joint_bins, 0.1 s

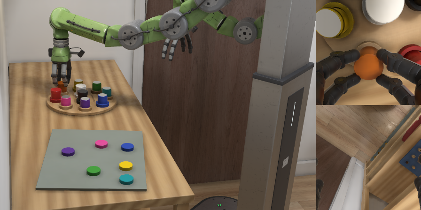R joints -17 -36 90 65 105 165 32, 410 -97 140, 0 0 -100, 0 100 0, 126, tips 18 -74 147, 18 74 147, -18 74 147, -18 -74 147. L joints 15 46 10 43 137 123 65, 650 348 64, 0 0 -100, -54 84 0, 20, tips 20 17 145, 18 -19 145, -18 -18 146, -18 19 146. Torso joints 679. Base. Camera -798 1706 802, 54 -75 -39, -80 -60 5

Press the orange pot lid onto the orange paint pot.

128 128 128 128 128 128 128 255 128 128 128 128 128 128 128 128 128 128 128 128 128 128 130 128 127 130 127 57 128 132 128 128 124 128 128 125 128 128 132 128 128 128 128 128
